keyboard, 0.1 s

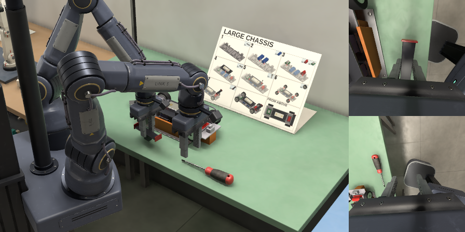R 36 884 1201, 0 100 0, -62 0 -78, 48. L -107 1050 1528, 0 100 0, -72 0 -70, 27. Base. Camera 1101, -1 54 84, 100 1 0

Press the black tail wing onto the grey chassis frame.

L> r12 x27
